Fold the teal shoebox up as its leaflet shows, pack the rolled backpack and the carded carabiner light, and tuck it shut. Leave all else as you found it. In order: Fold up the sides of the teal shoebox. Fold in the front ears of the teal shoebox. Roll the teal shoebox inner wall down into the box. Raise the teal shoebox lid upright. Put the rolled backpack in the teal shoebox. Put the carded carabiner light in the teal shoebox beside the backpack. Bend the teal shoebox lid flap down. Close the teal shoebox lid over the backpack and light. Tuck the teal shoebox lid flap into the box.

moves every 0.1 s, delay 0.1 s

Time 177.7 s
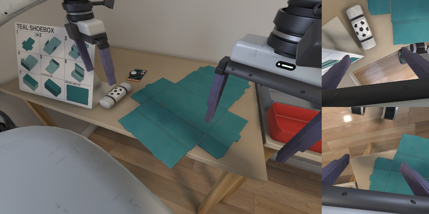C543 R543561296500600500424500565128e594515245 L450567363500600499576499434128e396524317 E541543

hold
R500498500 L500498500
R500493500e500493500 L500493500e500493500
R500486500e500486500 L500486500e500486500
R500481500e500481500 L500481500e500481500
R500476500e499478500 L500476500e501478500
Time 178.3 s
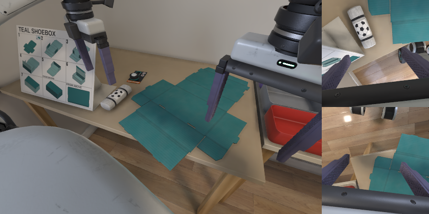C543 R543561296500600500424500565128e593516245 L450566363500600499576499434128e396525317 E541543

R500476500e499478500 L500476500e501478500
R500479500e500480500 L500479500e500480500
R500481500e500481500 L500481500e500480500
R500481500e500481500 L500481500e500481500
R500481500e500481500 L500481500e500481500
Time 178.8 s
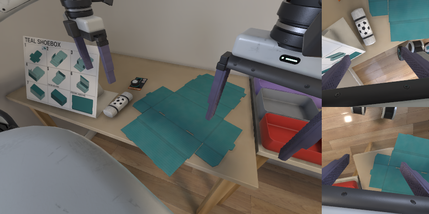C543 R543559296500600500424500565128e593515245 L450565363500600499576499434128e396524317 E541543

R500481500e500481500 L500481500e500481500
R500483500e501482500 L500483500e500482500
R500481500e500480500 L500481500e500481500
R500480500e500480500 L500480500e500480500
R500480500e500480500 L500480500e500480500
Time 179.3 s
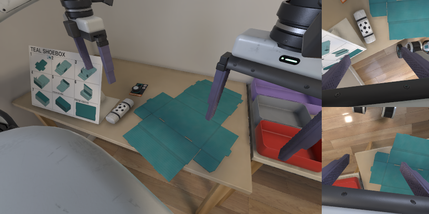C543 R543559296500600500424500565128e593515245 L450565363500600499576499434128e396524317 E541543

R500482500e501481500 L500482500e500481500
R500486500e502483500 L500486500e499484500
R500493500e501490500 L501492500e499490500
hold
hold
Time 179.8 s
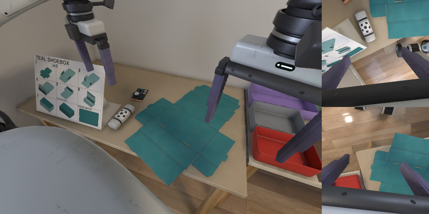C543 R543561296500600500424500566128e594515245 L450567363500600499576499434128e396524317 E541543

hold
L499499500
hold
B500500502
B500500509
B500500518
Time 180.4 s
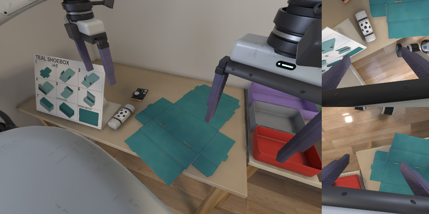C543 R542561296500600500424500565128e593515245 L450567363500600499576499434128e396524317 E541543

B501500527
L499500500 B501500536
B501500545
B501500553
R499499500 L499500500 B502500559
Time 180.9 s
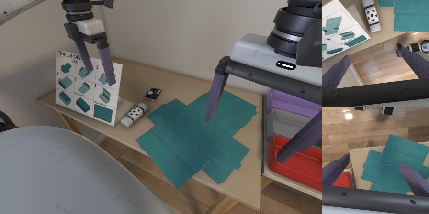C543 R542561296500600500424500565128e593515245 L450567363500600499576499434128e396524317 E541543

L499500500 B502500565
R499500501 B502500570
L499500499 B502500573
B502500576
B502500578
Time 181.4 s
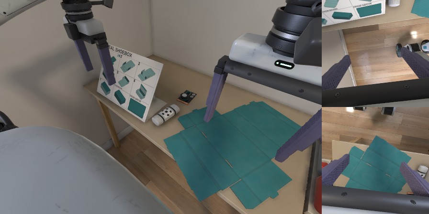C543 R542561296500600500424500565128e593515246 L450567363501600499576499434128e396524317 E541543

B502500579
B502501578
B502501576
B502500573
B502500569
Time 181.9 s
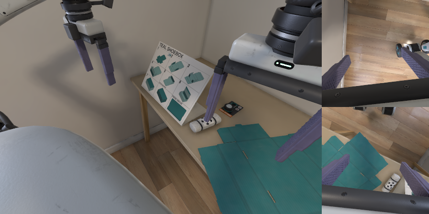C543 R542561296500600500424500565128e593515246 L450567363501600499576499434128e396524317 E541543

B501500564
B501500557
B501500550
R501500499 B501500543
L501500500 B501500535
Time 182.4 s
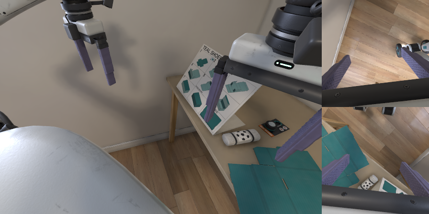C543 R542561296500600500424500565128e593515246 L450567363501600499576499434128e396524317 E541543

B501500526
B501500517
R501500500 L501500500 B500500508
B501500497
B504500486
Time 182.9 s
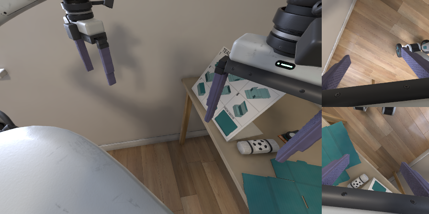C543 R542561296500600500424500565128e593515245 L450567363501600499576499434128e396524317 E541543

B508500476
R502501500 L502500501 B511500466
B513499456
L501500500 B516499447
B518499440
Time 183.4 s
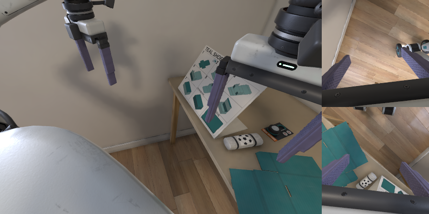C543 R543561296500600500424500566128e594515245 L450567363500600499576499434128e396524317 E541543

L501500501 B520499434
B522499429
B523498425
R501500500 L501500500 B523498424
B523498424
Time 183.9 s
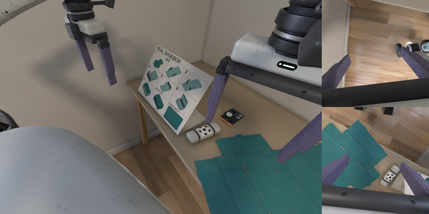C543 R543561296500600500424500566128e594515245 L450567363500600499576499434128e396524317 E541543

B522498425
B521499427
B520499432
B519499438
B517499445
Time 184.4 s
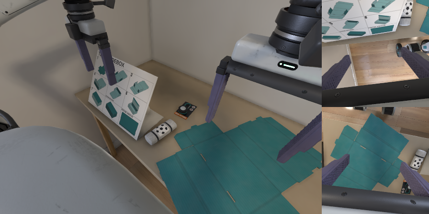C543 R543561296500600500424500565128e594515245 L450567363500600499576499434128e396524318 E541543

B514499453
B511500462
B509500472
R498499500 L499500500 B506500483
L498500500 B502500493
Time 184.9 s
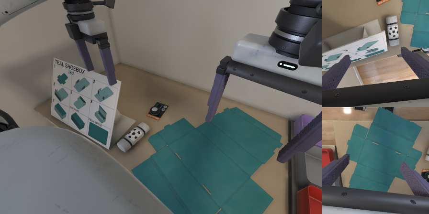C543 R543561296500600500424499565128e594515245 L450567363500600499576499434128e396524318 E541543

hold
hold
hold
hold
hold
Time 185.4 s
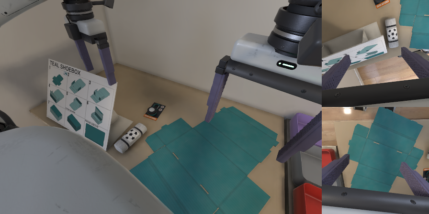C543 R543561296500600500424500565128e594515245 L450567363500600499576499434128e396524317 E541543

hold
E491504
E468517
E437533
E412546
E404549
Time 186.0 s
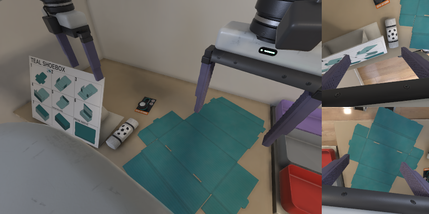C546 R535560301500600500417500556128e591514257 L435566357500600499583499444128e387523305 E534546

E419542
E449526
hold
hold
hold
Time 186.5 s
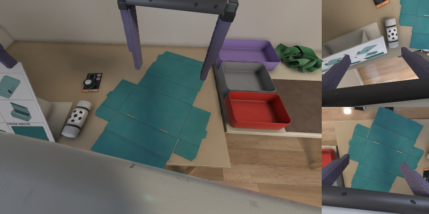C557 R507557310500600500402500521128e576511290 L393562325501600500598499479128e368520259 E512558

hold
hold
hold
R504503501 L503500501
R508506502500501500500e509497497 L506501503e502490501
R512509504500502500500e514493494 L510501506500501500500e504479499
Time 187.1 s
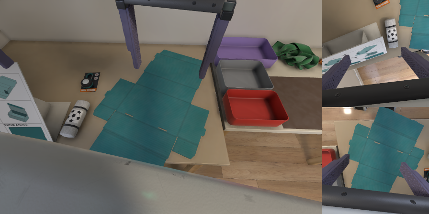C558 R508558311500600500402500520128e576511291 L394562325501600500598499480128e368520258 E512558

R517512505500503501494e519495493 L513499508500502500497e507473503
R522518507500504501500e523503494 L518500511500502500500e509474507
R525522509500505500491 L523501513500503499495
R526525509500505500500 L526501514500503499500
R525527509500505501497 L527500515501503499500
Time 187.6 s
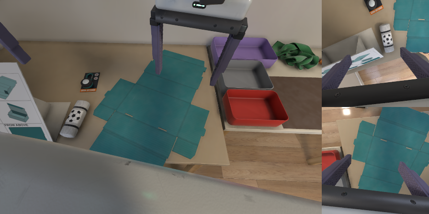C558 R519567314499600501404499528119e587511288 L403563330500600499597499475123e373506261 E512558

R523528509500505501500 L528501515501503499500
R521528509501505500497 L528501515500502499497
R519530508501505500500 L527501516500502499500
R517531506500505500497 L527500517501503499500
R514532505500505501500 L527499517501503499500
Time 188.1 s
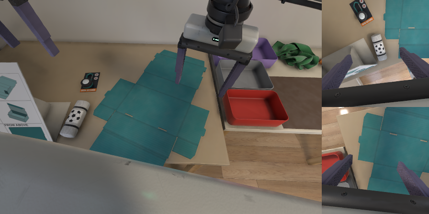C558 R530583319498600501407498537110e598521286 L418564339501600499596499471120e382494272 E512558

R510532504500505501500 L526499516500503499496
R507532504 L526500517500503499500
R505533504 L527501518501503499500
R503533503 L527501518501503499500
R502533502 L528501516500503499497e519500520
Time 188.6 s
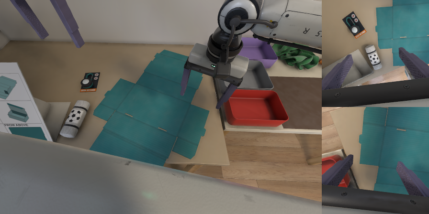C558 R535602321497600501409497542110e602530284 L434564348502600499594498465116e394489283 E512558

R501535502 L528500516e515507521
R501537503 L527499516501502500500e514510521
R501536503 L526499515501503500500e515508519
R502534501 L524501514500503499500e515509518
R502528501 L521501512500502499500e514507515
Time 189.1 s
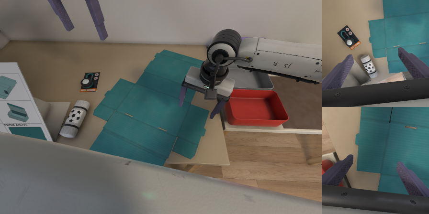C558 R536621323497600501409497542110e601540285 L449563357502600498592498460113e404491295 E512558

R501523501 L517501509500502499497
R499516500 L512501506
R500510499 L508501504
R500505499 L504500502501500500500
hold
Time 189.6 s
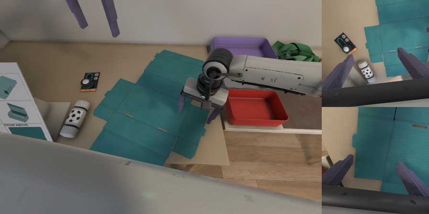C558 R536631323497600501409497542110e600546284 L456564361503600498591497458110e411493301 E512558

hold
hold
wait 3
L498497500
L493493499501499500500
L489489498502497499500
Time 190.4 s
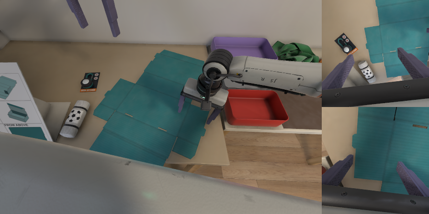C558 R536631323497600501409497542110e600546284 L456563361503600499591497458110e411493301 E512558

L485484496502496499500e488492486
L481480495503495499500e487489482
L478478493503494498500e483490479
L475477490503494497500e479492476
L474476487504494497500e477494473
